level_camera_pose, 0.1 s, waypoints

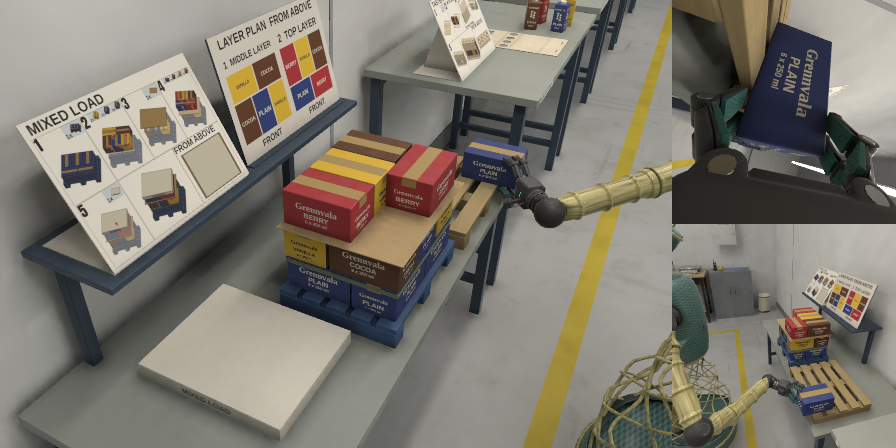R 535 935 1645, -28 0 96, -1 -100 -1, 95. Base. Camera 1040, 0 56 83, 100 0 0
R634734661472500596499400499095 B500500500

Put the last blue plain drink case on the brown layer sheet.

R634734661472500596499400500068
